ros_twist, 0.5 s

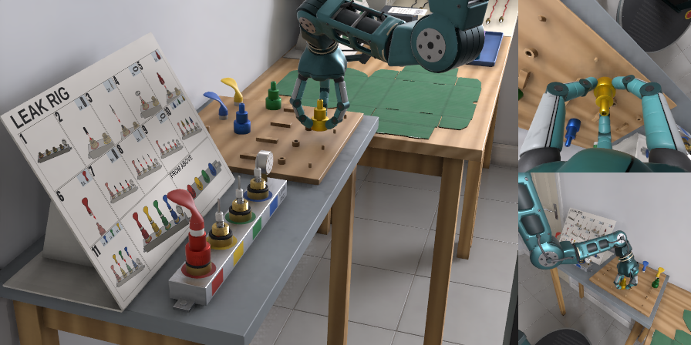R 313 -261 40, 0 0 -100, 8 100 0, 28, tips 0 -21 152, 19 11 152, -21 12 152. Base. Camera 262 1167 605, 11 -90 -43, -99 -12 0

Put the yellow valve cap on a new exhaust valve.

twist: {linear: {x: 0.024, y: 0.098, z: 0.112}, angular: {x: 0.00, y: 0.00, z: 0.31}}
gripper: {position: 0.013}
thumb: {thumb_x: 0.000, thumb_y: 0.002, thumb_z: -0.001}
index: {index_x: -0.002, index_y: -0.001, index_z: -0.002}
middle: {middle_x: 0.003, middle_y: -0.003, middle_z: -0.001}
cmd_vel: {linear: {x: 0.000, y: 0.000}, angular: {z: 0.000}}
